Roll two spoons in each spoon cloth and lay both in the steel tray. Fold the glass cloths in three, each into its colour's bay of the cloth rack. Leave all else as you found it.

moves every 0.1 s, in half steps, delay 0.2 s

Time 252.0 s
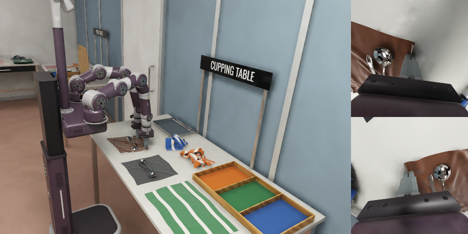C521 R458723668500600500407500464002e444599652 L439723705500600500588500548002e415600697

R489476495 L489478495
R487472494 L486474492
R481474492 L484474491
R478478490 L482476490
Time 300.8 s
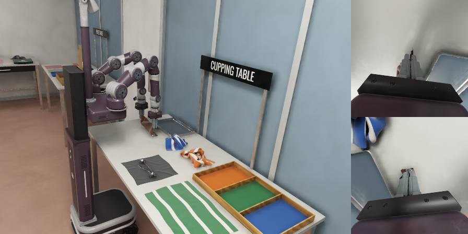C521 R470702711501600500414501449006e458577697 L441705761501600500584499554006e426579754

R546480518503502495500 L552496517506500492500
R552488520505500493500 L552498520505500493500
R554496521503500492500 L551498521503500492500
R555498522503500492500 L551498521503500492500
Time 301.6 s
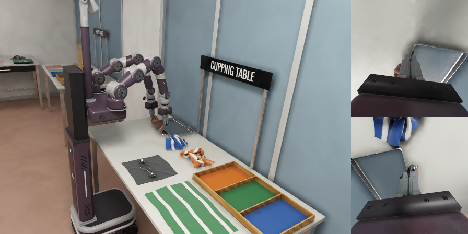C521 R492698720508599506414510450006e464579694 L463704770509599506584490554006e429585754

R557500520506500492500 L548496519505500493500
R555498522506500492500 L549498520505500493500
R555500522506500492500 L552502520506500492500
R553506523503500492500 L551508521504500491500
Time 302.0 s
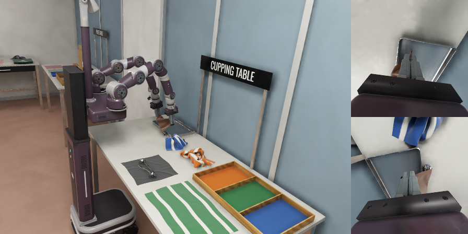C521 R505698725514599509415516450006e468584693 L475705774514599509583484553006e431589754

R548516522503500492500 L548514522503500492500
R544526521505500493500 L545520520505500493500
R541534522503500495500 L541526519503500495500
R538540522503500495500 L537532521503500495500
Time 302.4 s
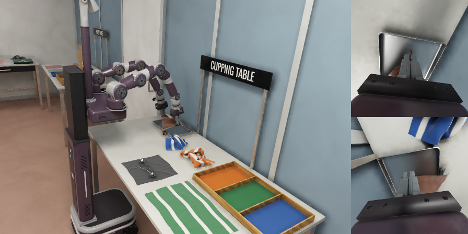C521 R518703731518598511416522450006e471593694 L487709780518598512582478552006e434598755

R535540523505500493500 L533534523502500494500
R529538518 L529532521502500494500
R522534513502500497500 L526528516503500495500
R513530509 L521524512
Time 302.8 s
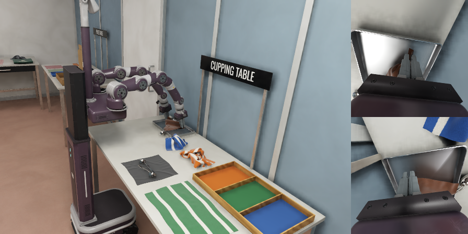C521 R526712735521597513416524451006e474606695 L495717785521597513582475552006e436611756

R508526506 L516520509
R505520503 L508514506
R503514502 L503510502
R500506500
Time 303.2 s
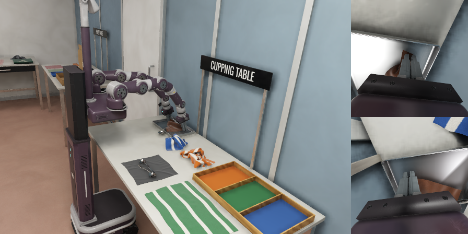C521 R528717737521597513417525451006e475615696 L498721786522597514582474552006e436621757

L498500499
hold
hold
hold
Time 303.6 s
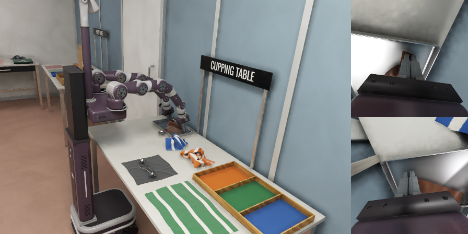C521 R528718737521597514417525451006e475617696 L498721787522597514581474552006e436622757

hold
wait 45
L498500499500500500514
L498500499500500500512
hold
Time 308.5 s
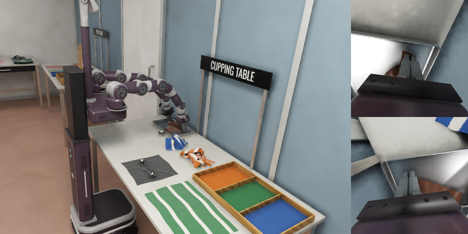C521 R528718737521597514417525451006e475617696 L499721787522597514581474552018e436622757

L494504498
hold
hold
hold
hold
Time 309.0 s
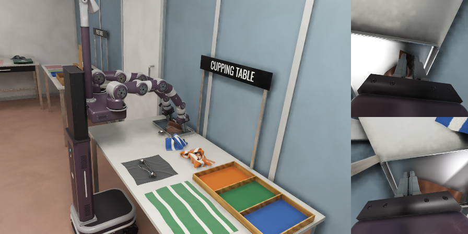C521 R528718737521597514417525451006e475617696 L498721787522597514581474552018e436622757

hold
L494502501
L492500504
L491496506499500502505
L490490503498500503503
L489484502497502508500
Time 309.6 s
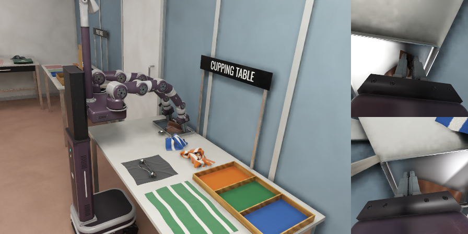C521 R528718737521597514417525451006e475617696 L498721787522597513582475552018e435621757

L485482504495502511500
L485486504494502513500
L486494502492502514500
R498498499 L488498499492500511500
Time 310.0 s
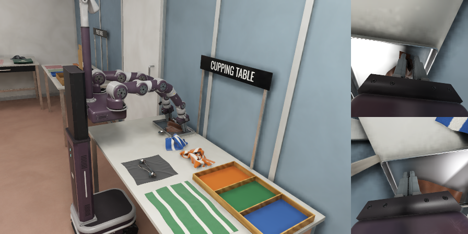C521 R528718737521597514417525451006e475617696 L496718789516598510584481552021e435621759

L491498499494500508500
L494498498
L494498498499500502500
hold
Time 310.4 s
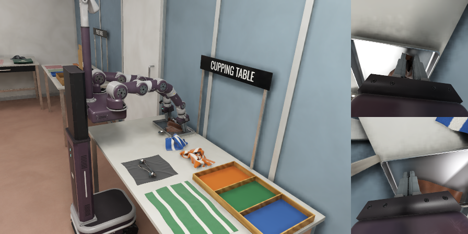C521 R528718737521597514417525451006e475617696 L494718789508600505585491552021e434628759

hold
L497498498
hold
hold
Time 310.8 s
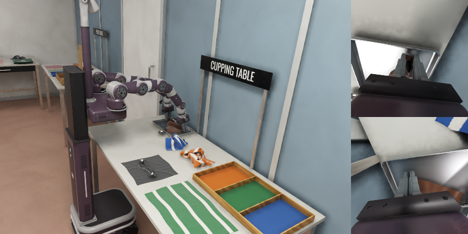C521 R528718737521597514417525451006e475617696 L494718789507600504585491552021e434629759

hold
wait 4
L497504500501500498504
L499512502502500497500
L500516503
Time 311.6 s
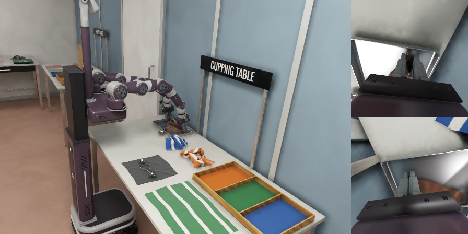C521 R528718737521597514417525451006e475617696 L494718789508600505585491552025e434630759

L499514502
L496510499
L495506497501500498497
hold
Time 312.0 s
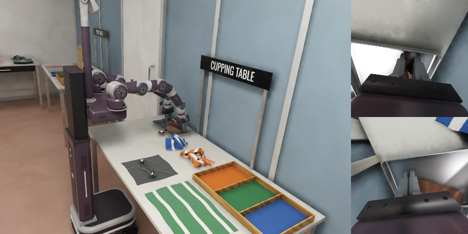C521 R528718737521597514417525451006e475617696 L495721790509599505585490552025e432638758

hold
hold
hold
hold
L494506498500500500504
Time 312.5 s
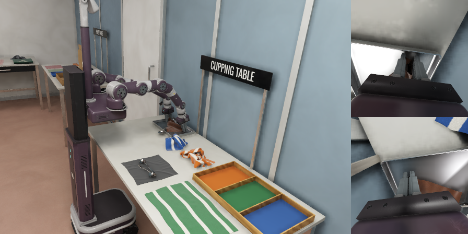C521 R528718737521597514417525451006e475617696 L495721790509599506585490552022e432637758

hold
L495506497500500500496
hold
hold
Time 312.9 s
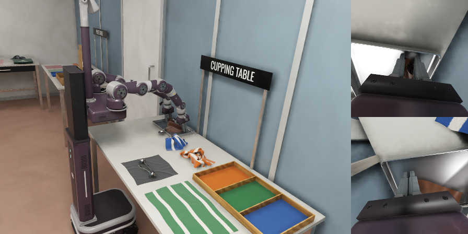C521 R528718737521597514417525451006e475617696 L495721790509599505585490552024e432639758

L494506498
hold
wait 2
L494506498501500498504
hold
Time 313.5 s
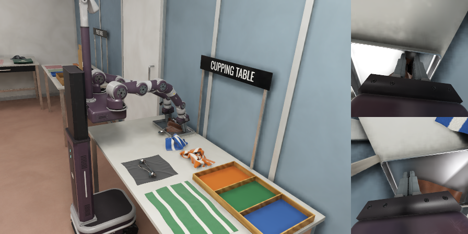C521 R528718737521597514417525451006e475617696 L495721790509599505585490552022e432639758

L494506498500500500496
hold
hold
hold
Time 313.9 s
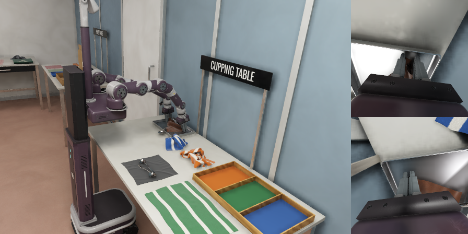C521 R528718737521597514417525451006e475617696 L495721790509599505585490552022e432638758

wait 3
L494506498502500501504
hold
L493506495500500500497
hold
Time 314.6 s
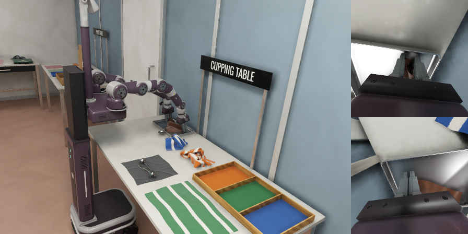C521 R528718737521597514417525451006e475617696 L495721790509599506585490552026e432639758

hold
L494506498
hold
hold
hold
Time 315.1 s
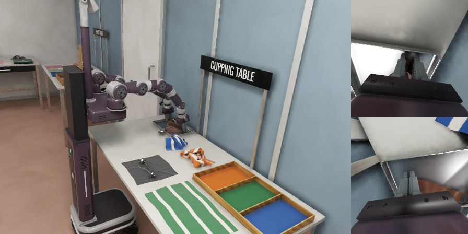C521 R528718737521597514417525451006e475617696 L495721790509599505585490552022e432639758

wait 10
L494504498500498500493
L493504500500498500490
L496502499
L494502498501500498496
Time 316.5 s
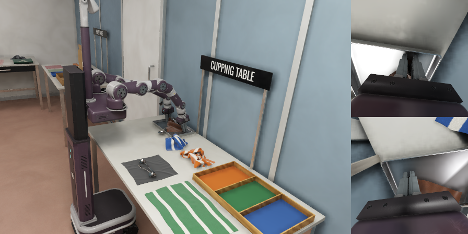C521 R528718737521597514417525451006e475617696 L495722790509599505585490552012e432639758

L494502498
hold
hold
L494502498502500501497
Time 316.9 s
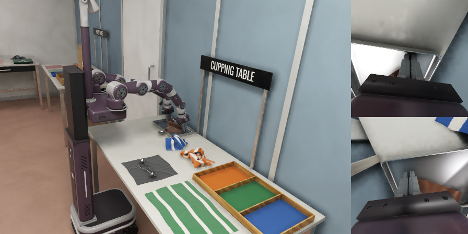C521 R528718737521597514417525451006e475617696 L495722790509599505584489552007e432636759

hold
L496500499
hold
L495500497
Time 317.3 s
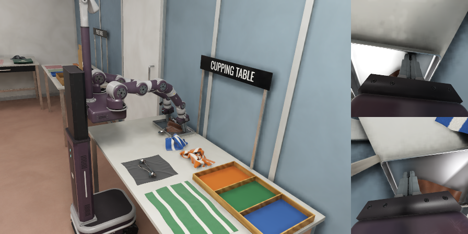C521 R528718737521597514417525451006e475617696 L495722790509599506585489552005e432637758

hold
hold
hold
hold
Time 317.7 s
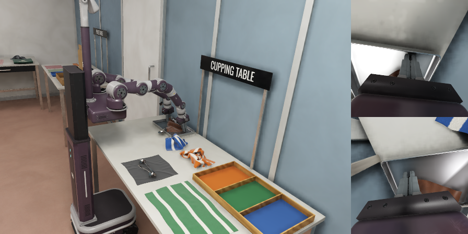C521 R528718737521597514417525451006e475617696 L495722790509599506585489552005e432637758

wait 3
R497494498 L497496498500500497500
R497490498 L497492498
R496486499500500497500 L496484495502500497500
R494482498 L495476494505500493500
R493476495500498500500 L493470493506500492500
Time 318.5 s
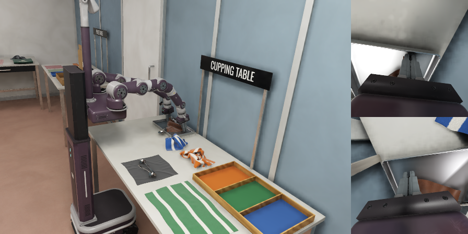C521 R528717737522597514417526451006e475615696 L495721790511599507584487552005e434630759

R493472495500498500500e500492497 L491466491506500492500e496448495
R491470496501498498500e492500497 L494466491506500492500e493454493
R487470494 L493466490506500492500
R486474492502500497500 L491468489503500492500
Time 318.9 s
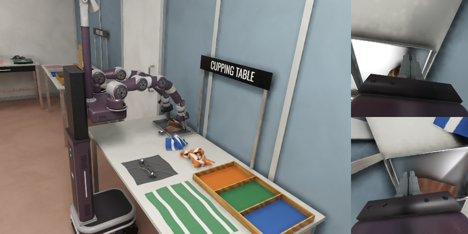C521 R527711737523596514418527450006e473610695 L494714789518598511583479551005e434615758

R489474495501500496500 L493468490504500491500
R487474494501500496500 L491470491506500492500
R487474494503500495500 L490470490505500493500
R487478494503500495500 L491474491505500493500
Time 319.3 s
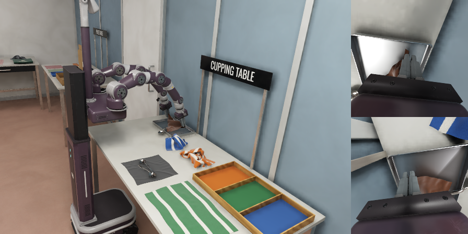C521 R524706736526595516419530450006e471602694 L493707787524596515581471550005e433604756

R489480495 L492478494503500495500
R492484497501500498500 L493482495502500497500
R496488499 L494488498502500497500
hold
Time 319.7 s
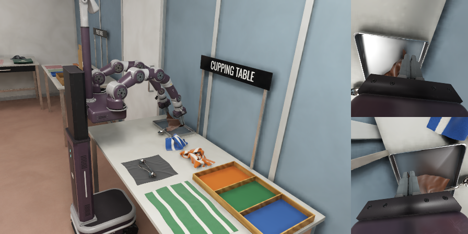C521 R523701735529594518420534451006e469597693 L491703785528594518580467549005e431597755

hold
hold
hold
R498498499501500498500
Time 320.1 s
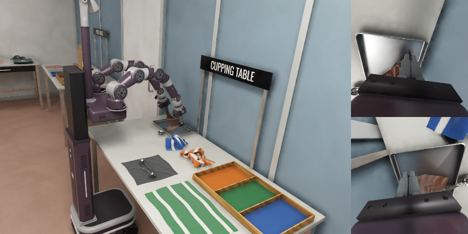C521 R522701735529594518420533451006e469596693 L491702785529594518580466549005e431597755

hold
hold
hold
R498490499 L498490496
R497482498 L496482495
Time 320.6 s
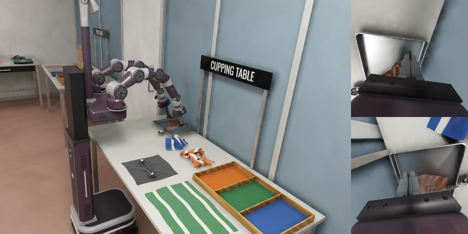C521 R522701735529594518420534451006e469596693 L491702785529594518580466549005e431597755

R495474497501500498500 L495472497501500498500
R492468497 L493468495
R492464497501500498500 L495464494502500497500
R493464495502500497500 L495464494
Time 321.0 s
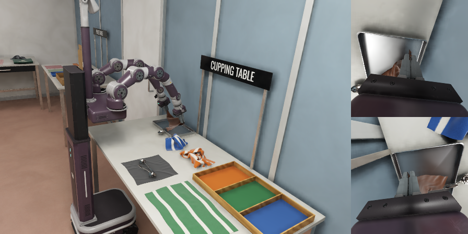C521 R522697734530594519420535451006e468592692 L491698785530594519580465549005e430592754

R495464497 L496464495501500498500
R495466497500500497500 L496464495501500498500
R495466497 L495464494501500498500
R493466495501500498500 L495464494502500497500
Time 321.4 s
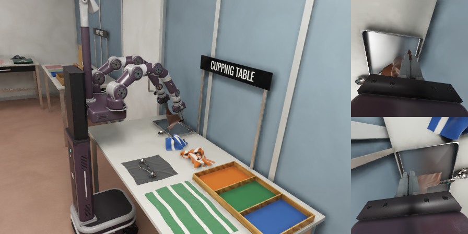C521 R521689734532593520421537452006e465585690 L490690784532593520579462549005e427585753

R495466497502500497500 L496464495
R493468495 L496464495501500498500
R492472497501500498500 L496470495
R494476498501500498500 L498474496500500497500
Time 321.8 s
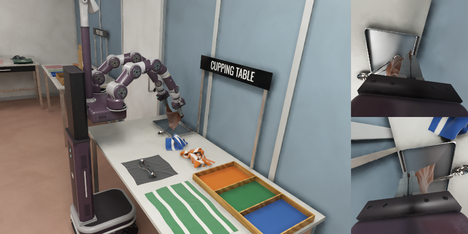C521 R520682733534592520422539452006e463579688 L489682783533592521578460548005e424579751

R497480498 L498480496
R497486498 L495486497
R498490499 L497492498
hold
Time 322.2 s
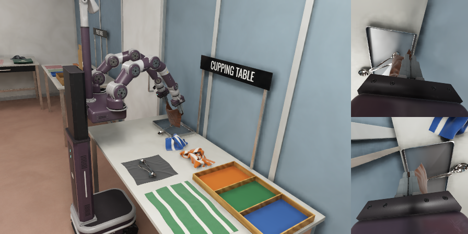C521 R519678733534592521422540452006e461576687 L489677782535591521578459548005e423576750

R498498499501500498500
hold
hold
hold
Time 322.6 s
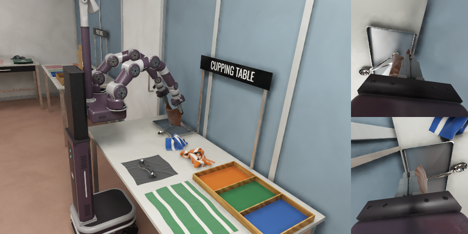C521 R519677733535591521422541452006e461576687 L489677782535591521578460548005e423576750

hold
hold
hold
hold
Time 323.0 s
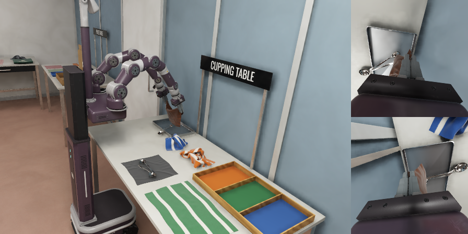C521 R519677733535591521422541452006e461576687 L489677782535591521578460548005e423576750

hold
hold
hold
hold
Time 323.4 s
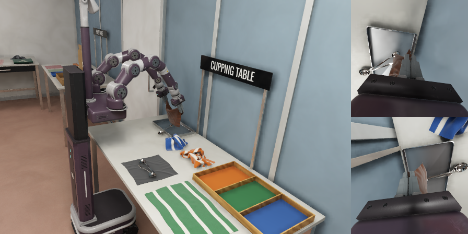C521 R519677733535591521422541452006e461576687 L489677782535591521578460548005e423576750

hold
hold
R496486499 L497484498501500498500
R494472498501500498500 L493470495502500497500
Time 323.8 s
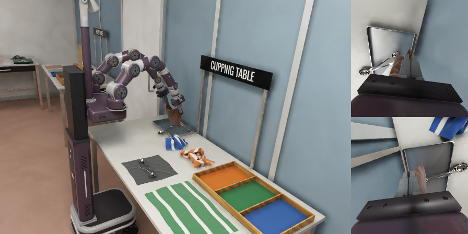C521 R519677733535591521422541452006e461576687 L489677782535591521578460548005e423576750

R492456494502500497500 L487458494502500497500
R489446492503500495500 L487448494502500497500
R487442494 L487442494502500497500
R489442495502500497500 L489444492502500497500
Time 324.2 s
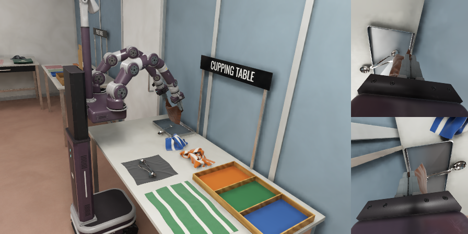C521 R518668732537590523423543453006e458569684 L487668781537590523577457547005e418569748

R492450494502500497500 L492452494502500497500
R492458494502500497500 L495458497502500497500
R493468495 L495468497
R495478497 L494478498501500498500
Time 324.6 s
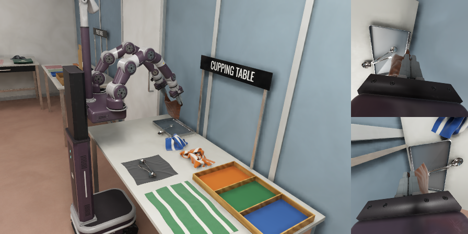C521 R516657731539589525424546454006e453562680 L486657780540589524575453546005e413562745

R497488498 L497488498
R498494499500500497500 L498494499
R498498499
hold
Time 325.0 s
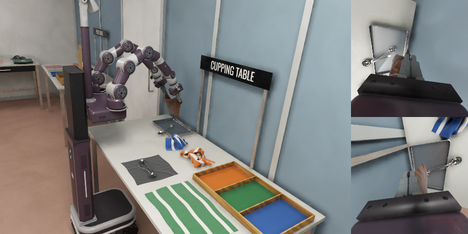C521 R516654730540588524425547454006e452561679 L485655780540588525575453546005e412560745

hold
B492501500
B478504500
R491494496 B464506500
